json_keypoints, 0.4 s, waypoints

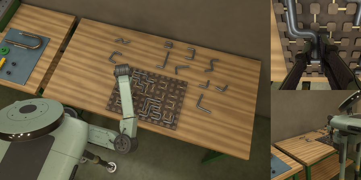R 530 -217 70, 0 0 -100, 0 -100 0, 13. Base. Camera 46 -476 1332, 36 15 -92, 30 -95 -3
{"arm": {"points": [530.0, -217.2, 190.4, 529.7, -200.0, 70.4, 529.6, -233.2, 70.3]}, "base": [0.0, 0.0, 0.000]}

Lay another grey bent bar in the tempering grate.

{"arm": {"points": [512.5, -290.1, 183.5, 512.2, -280.3, 63.5, 512.1, -300.4, 63.5]}, "base": [-0.4, -0.3, 0.000]}
